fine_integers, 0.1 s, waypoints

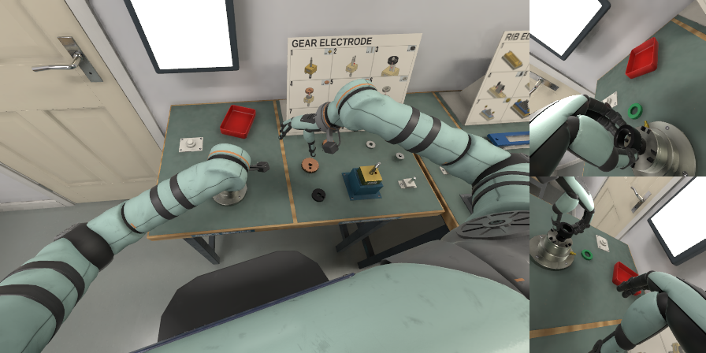R 415 -222 973, 0 0 -100, 82 57 1, 81, tips 13 -10 103, 20 89 104, 6 89 105. L 414 -17 921, 3 1 -100, -98 -20 -3, 28, tips 13 -19 105, 20 -60 105, 5 -58 106. Base. Head -17 56. Camera 90 -23 1426, 48 -16 -86, -30 -96 2
41540,-22245,97323,14547,27836,86,8060,1267,-1041,10328,1981,8893,10430,553,8942,10526,41440,-1702,92077,-24140,19674,-210,2784,1311,-1876,10456,2017,-5995,10515,456,-5845,10564,0,0,0,-3003,9782

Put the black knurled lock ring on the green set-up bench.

41552,-21286,97157,14543,27832,69,8060,1267,-641,10428,1981,8393,10530,553,8442,10526,41554,-1082,91928,-24033,19763,-279,1343,1427,-3509,10049,1875,-5179,10348,542,-4965,10261,5,-10,3,-2979,9777
